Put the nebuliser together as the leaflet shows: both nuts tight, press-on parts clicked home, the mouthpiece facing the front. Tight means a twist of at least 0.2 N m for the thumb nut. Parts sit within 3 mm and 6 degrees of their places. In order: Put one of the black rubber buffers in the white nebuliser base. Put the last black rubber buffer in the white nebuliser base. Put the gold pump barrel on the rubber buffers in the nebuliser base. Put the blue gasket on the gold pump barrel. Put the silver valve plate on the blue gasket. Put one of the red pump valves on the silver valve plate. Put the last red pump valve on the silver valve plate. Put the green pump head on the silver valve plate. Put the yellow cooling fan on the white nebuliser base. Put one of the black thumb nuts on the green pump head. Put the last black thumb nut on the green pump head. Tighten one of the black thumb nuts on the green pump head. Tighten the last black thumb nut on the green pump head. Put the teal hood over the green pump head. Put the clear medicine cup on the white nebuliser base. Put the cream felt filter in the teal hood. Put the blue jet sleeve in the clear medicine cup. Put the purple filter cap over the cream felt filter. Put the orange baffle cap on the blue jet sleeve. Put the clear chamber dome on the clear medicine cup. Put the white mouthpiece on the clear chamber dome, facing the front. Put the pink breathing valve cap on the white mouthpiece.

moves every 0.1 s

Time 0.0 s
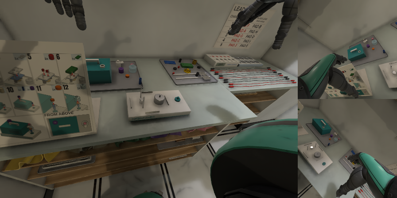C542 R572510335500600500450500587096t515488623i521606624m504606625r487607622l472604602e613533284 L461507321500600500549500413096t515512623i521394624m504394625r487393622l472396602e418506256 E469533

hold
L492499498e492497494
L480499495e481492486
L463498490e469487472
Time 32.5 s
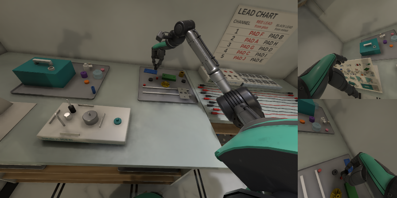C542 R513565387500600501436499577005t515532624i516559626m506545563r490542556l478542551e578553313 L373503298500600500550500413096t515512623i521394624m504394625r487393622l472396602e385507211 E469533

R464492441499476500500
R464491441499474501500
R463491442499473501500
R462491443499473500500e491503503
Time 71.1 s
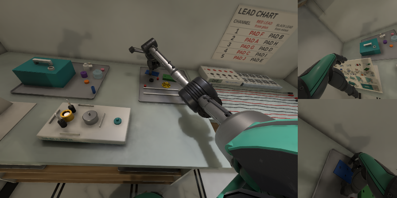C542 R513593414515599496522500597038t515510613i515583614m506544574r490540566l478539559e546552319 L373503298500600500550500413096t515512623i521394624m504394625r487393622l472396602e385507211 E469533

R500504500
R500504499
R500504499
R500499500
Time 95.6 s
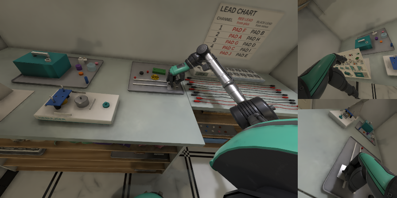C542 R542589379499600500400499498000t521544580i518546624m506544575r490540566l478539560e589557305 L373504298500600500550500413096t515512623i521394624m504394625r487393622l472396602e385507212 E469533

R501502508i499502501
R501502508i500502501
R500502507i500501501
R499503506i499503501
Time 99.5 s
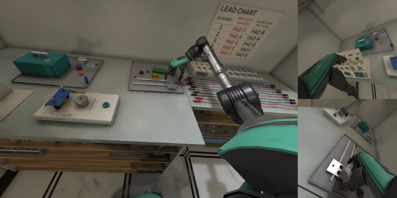C542 R543585390499600500400499497045t515506625i515587626m506544573r490540566l479539559e577550314 L373504298500600500550500413096t515512623i521394624m504394625r487393622l472396602e384507211 E469533

R500500499t500507500i500494500m500500498r500500498l500500498
Rt500501500i500501500m500500501r499500500l500499500
Ri500501500l500500501
Rr500500501l500500501
Ri500501500
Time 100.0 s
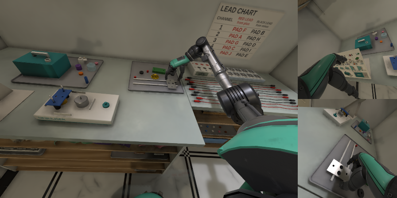C542 R543585390499600500400499497041t515509625i515585625m506544574r490540566l479539560e577550314 L373504298500600500550500413096t515512623i521394624m504394625r487393622l472396602e384507211 E469533

Rt515507501i500510499m500500505r500500501
Rt543530494i503531492m499511532r500500517l500500504
Rt554555477i507545482m498554551r496527548l497508530
Rt538572460i509543476m498597529r492578547l487542544
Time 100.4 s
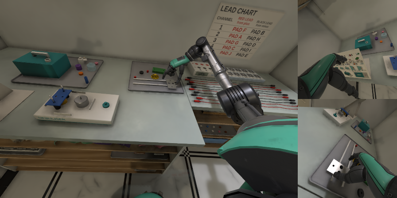C542 R543585390499600500400499497036t556534620i518614619m505555608r490541587l480539568e577550314 L373504298500600500550500413096t515512623i521394624m504394625r487393622l472396602e384507211 E469533

Rt502569454i508524484m500598495r493598517l480577524
Rt486544470i505510492r496575488l483573498
Rt486519487i503506494m501511492r500532482l494539487
Rt493502500i498494506m500494504r500510491l500512491
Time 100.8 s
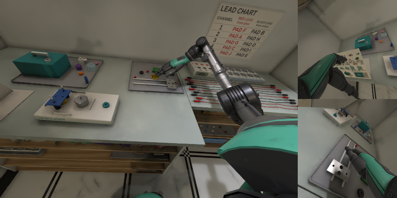C542 R543585390499600500400499497030t561600576i526640601m505650606r482638604l460616591e577550314 L373504298500600500550500413096t515512623i521394624m504394625r487393622l472396602e385507211 E469533

Rt495488509i491464523m499458519r501483510l501497503
Rt489473512i491429528m500415501r504430513l505465514
Rt478461508i495420516m502407467r507404481l514429498
Rt469457496i500441501m502439450r506424455l516429468
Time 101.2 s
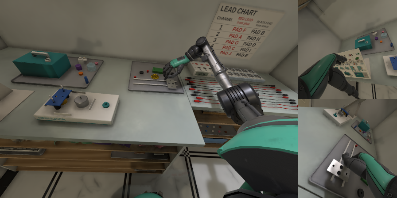C542 R543585390499600500400499497000t547577588i517577629m504564613r486572615l470581604e577550314 L373504298500600500550500413096t515512623i521394624m504394625r487393622l472396602e385507211 E469533

Ri500473496r504468453l507457459
Ri500495499l504489473
Ri499502501m500499496r500500492l504500492
R500500498t493495497i500502501r500500497l502500495
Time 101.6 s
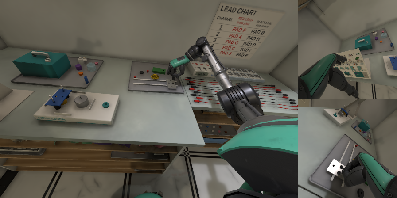C542 R543585390499600500400499497000t531552585i518542622m506544575r490540568l476538564e577550314 L373504298500600500550500413096t515512623i521394624m504394625r487393622l472396602e384507211 E469533

R499499487t493494497r500500498l501501496
R499499476500499499500
R499502472
R499505476500499500500t493496497
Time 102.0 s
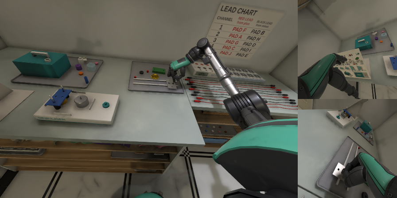C542 R543585383500600500400500496000t531551585i519540622m506543574r490540566l477539560e584554309 L373504298500600500550500413096t515512623i521394624m504394625r487393622l472396602e384507211 E469533

R499504485t493495497
hold
Rt493496497
Rt493495497
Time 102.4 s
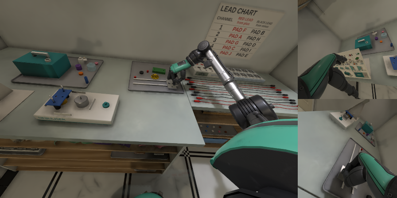C542 R542586379500600500400500496000t531551585i519540622m506543574r490540566l477539560e588556306 L373504298500600500550500413096t515512623i521394624m504394625r487393622l472396602e385507211 E469533

R501500500
R501501500t493496497
R501503500t493495497
R500504499
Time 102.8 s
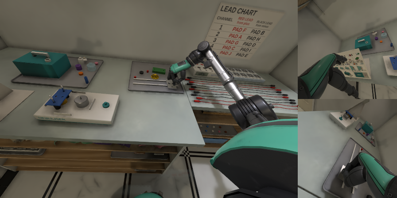C542 R543587379500600500400500496000t531551585i519540622m506543574r490540566l477539560e588556306 L373504298500600500550500413096t515512623i521394624m504394625r487393622l472396602e384507211 E469533

R500504500t493496497
R500504500t493495497
R500505500
R500505500t493496497
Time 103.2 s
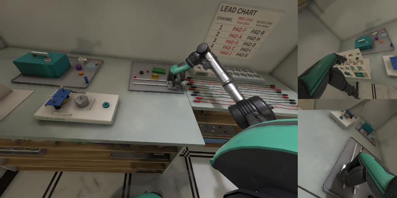C542 R543589379500600500400500495000t531551585i519540622m506543574r490540566l477539560e588556306 L373504298500600500550500413096t515512623i521394624m504394625r487393622l472396602e384507211 E469533

R500504500t493495497
R500504500i499505502
R500504500t493496497i499506502
R500503500t493495497i499508503
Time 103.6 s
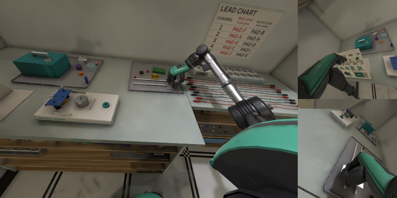C542 R542590379500600500400500496000t531551585i519540621m506543574r490540566l477539560e588557306 L373504298500600500550500413096t515512623i521394624m504394625r487393622l472396602e385507211 E469533

R500500500i498509503
Ri498511504
hold
Ri498513504
hold
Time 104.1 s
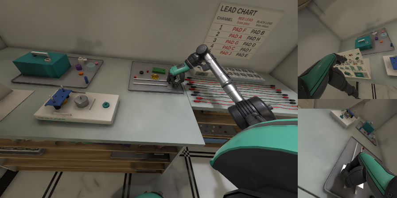C542 R542590379500600500400500496000t530550585i519540622m506543574r490540566l477539560e588557306 L373504298500600500550500413096t515512623i521394624m504394625r487393622l472396602e384507211 E469533

Ri497514505
Ri497515505
R500501500500499500500i497516505
Rt493495497
R500503500t494497496i497516504
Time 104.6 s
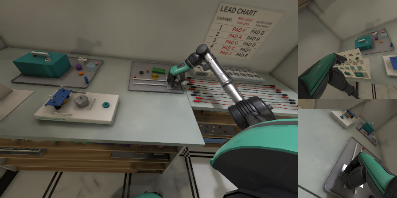C542 R543590379500600500400500495000t526545585i517548625m506543574r490540566l477539560e588557306 L373504298500600500550500413096t515512623i521394624m504394625r487393622l472396602e384507212 E469533

Rt498499497i498513503
R499504503t499499498
R498504504t499499498
R498504505t498500498i498510502
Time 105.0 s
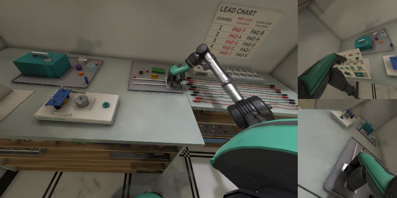C542 R543589380499600500400499495000t523544582i517552626m506543574r490540566l477539560e587557307 L373504298500600500550500413096t515512623i521394624m504394625r487393622l472396602e384507212 E469533

R498504505
R498504506
R498503506i499506501
R498503505
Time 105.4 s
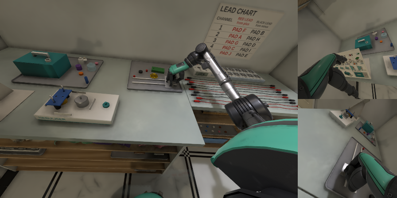C542 R542589382499600500400499495000t521544580i516552626m506543574r490540566l477539560e585556308 L373504298500600500550500413096t515512623i521394624m504394625r487393622l472396602e385507212 E469533

R499503504i499505501
hold
Ri499505501
R500503501i499504501
hold
Ri499503501
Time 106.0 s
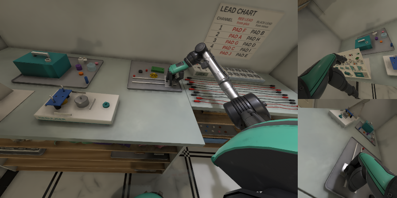C542 R542589382499600500400499495000t521544580i517552626m506543574r490540566l477539560e584556309 L373504298500600500550500413096t515512623i521394624m504394625r487393622l472396602e385507212 E469533

Ri500502500
R500501503500501500500i500501500
R502496510500502500500i500499499
R503491516500503500500i500499500
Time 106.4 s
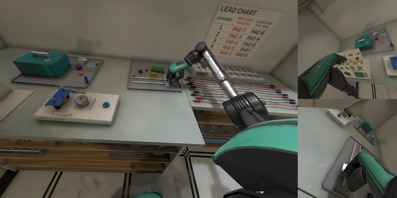C542 R542588385499600500400499496000t521544580i517551625m506543574r490540566l477539560e583555309 L373504298500600500550500413096t515512623i521394624m504394625r487393622l472396602e384507211 E469533

R504490519500504500500i500499500
R503493516500504499500i500499500
R502496509i501497499
hold
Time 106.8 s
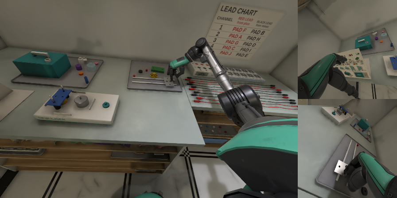C542 R543586390500600500400500500000t521544580i517549625m506543574r490540566l477539560e578552313 L373504298500600500550500413096t515512623i521394624m504394625r487393622l472396602e385507211 E469533

Ri500498499
Ri500499500
Rt500500501i500501501
Rt499501510i498513503
Rt497488533i497530504
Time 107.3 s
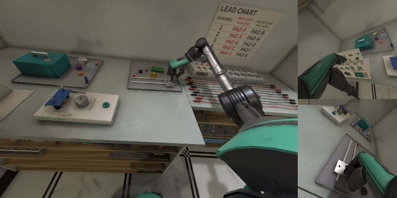C542 R543586390500600500400500500000t521545583i517550625m506543574r490540566l477539560e578552313 L373504298500600500550500413096t515512623i521394624m504394625r487393622l472396602e385507211 E469533

R500500500t495461543i498543502l501500500
Rt495444531i500542498
Ri500525496l501500500
Rt499480500i500512497
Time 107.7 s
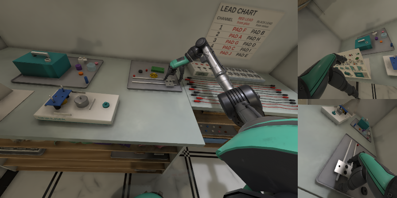C542 R543586390500600500400500500059t516495625i515595627m506543574r490540566l478539560e578552313 L373504298500600500550500413096t515512623i521394624m504394625r487393622l472396602e384507211 E469533

Rt500492498i500510497
Rt500497499
hold
hold
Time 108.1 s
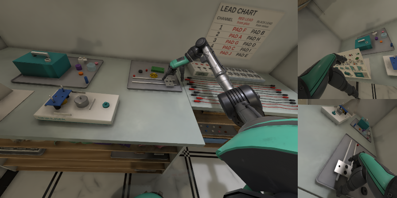C542 R543586390500600500400500500070t515488623i515603625m506543574r490540566l478539560e578552313 L373504298500600500550500413096t515512623i521394624m504394625r487393622l472396602e384507211 E469533

hold
R500499500500500501500t500507502i500498501
R500498499t500513502i500492501
R500497499t500516501i500488501
R501498499i500488500
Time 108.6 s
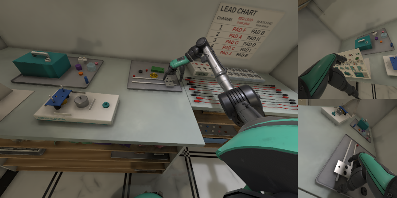C542 R543585390499600500400499500055t515500625i515595626m506543574r490540566l478539560e578552313 L373504298500600500550500413096t515512623i521394624m504394625r487393622l472396602e384507211 E469533

Rt500506500
Rt500504500i500494500r500500499l501500499
R500499500i500499500r500501500l501500500
Ri500498500r500501500
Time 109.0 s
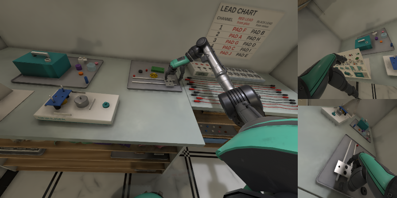C542 R543585390499600500400499500044t516507625i515587626m506543574r490540566l479539559e578552313 L373504298500600500550500413096t515512623i521394624m504394625r487393622l472396602e384507211 E469533

Rt500506500i500494500m500500498r500500499l500500499
Rt499500500i500499500m500501500r500499500l499500500
Rt500505500i500495500m500500499r500500499l500500499
Rt500498500i500502500m500500501r500500501l500500501
Rt500501500i499500500
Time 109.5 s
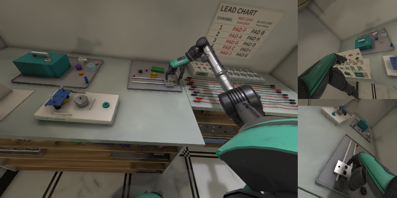C542 R543585390500600500400500500038t515510625i515583626m506543573r490540565l479539559e578551313 L373504298500600500550500413096t515512623i521394624m504394625r487393622l472396602e384507211 E469533

R498501500500499500500t500499500
R496502501500497500500
R495502502500496500500
R495501503501495500500
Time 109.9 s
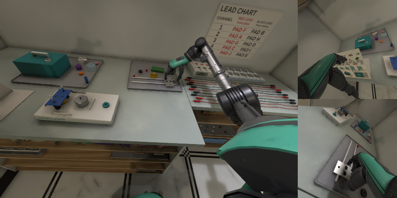C542 R542586390500600500400500497039t515510625i514584626m506543574r490540566l478539560e576551314 L373504298500600500550500413096t515512623i521394624m504394625r487393622l472396602e384507211 E469533

R495501503501495500500
R495502502500496500500
R495502502500496500500
R496502502500496500500
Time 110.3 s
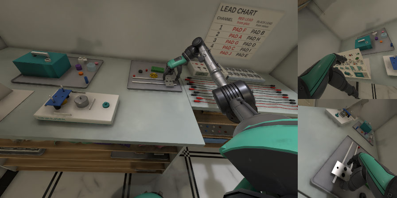C542 R540587391499600500400500491039t515510625i514584626m506543574r490540566l478539560e573549316 L373504298500600500550500413096t515512623i521394624m504394625r487393622l472396602e384507211 E469533

R498502501
R499504500
R500504500
R500504500
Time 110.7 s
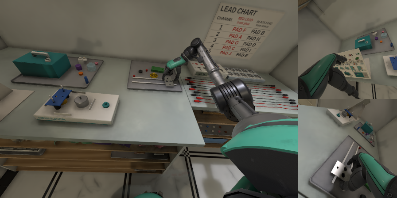C542 R539588392499600500401500489039t515510625i514584626m506543574r490540566l478539560e571549317 L373504298500600500550500413096t515512623i521394624m504394625r487393622l472396602e384507211 E469533

R500504500
R500504500
R500504500
R500504500
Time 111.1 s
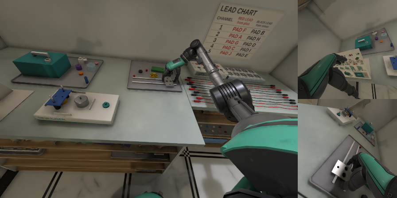C542 R539590392499600500401500489039t515510625i514584626m506543574r490540566l478539560e571550317 L373504298500600500550500413096t515512623i521394624m504394625r487393622l472396602e385507211 E469533

R500504500
R500504499
R500504499
R501503500
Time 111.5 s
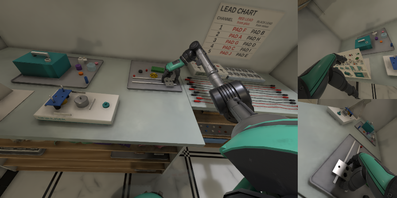C542 R539592392500600500401500489039t515510625i514584626m506543574r490540566l478539560e571550317 L373504298500600500550500413096t515512623i521394624m504394625r487393622l472396602e385507211 E469533

R500500500t500501500i501499500
Rt500505500i501494500m500500499r500500498l501500498
Rt500507500i501493500m500500497r500500497
Rt500507500i500493500l501500497
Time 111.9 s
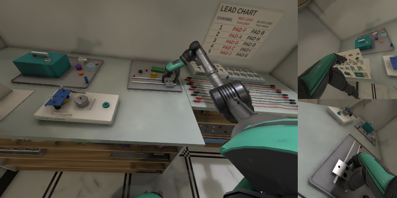C542 R539591392500600500401500489035t515512625i515580626m506543573r490540565l479539558e571550317 L373504298500600500550500413096t515512623i521394624m504394625r487393622l472396602e385507211 E469533

Rm500500497r500500497l501500497
Rt500507499i500493499m501500497r500500497
R501499500t501509499i501492499m501500497r500500497l500500498
R501498500t501514498i502487498m500500497r500500497l500500498
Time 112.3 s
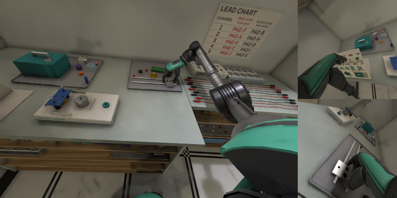C542 R539591392500600500401500489030t515516624i515577625m507543569r490540561l479539555e571550317 L373504298500600500550500413096t515512623i521394624m504394625r487393622l472396602e385507211 E469533

R500496500t501517497i502484497m500500497l500501498
R500496500t501518497i502482497m500500497r500501497l500501498
Rt501518497m500500497l500501498
hold
